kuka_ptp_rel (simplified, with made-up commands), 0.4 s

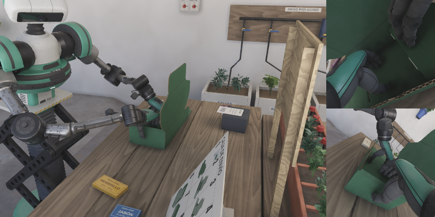R joints 54 18 -49 74 94 -65 -63, 519 62 846, -2 37 -93, -4 93 38, 63, tips 15 7 124, 21 86 125, 4 86 125, -12 86 121, -28 89 109. L joints 27 41 -31 113 21 -75 43, 516 202 797, 0 0 -100, -100 -5 0, 62, tips 15 -8 125, 21 -86 125, 4 -85 125, -13 -86 122, -28 -88 109. Torso joints 230. Base. Camera 1005 -863 1406, -37 83 -41, 91 41 0

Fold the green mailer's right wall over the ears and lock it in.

R: PTP_REL {A1 3.97, A2 -1.18, A3 -4.36, A4 0.01, A5 -6.28, A6 -1.87, A7 6.68}
R: GRIP(61.6)
R: SET_thumb({thumb_x 0.3, thumb_y 0.5, thumb_z 1.0})
R: SET_little({little_x -0.2, little_y 2.1, little_z -1.1})
L: GRIP(62.8)
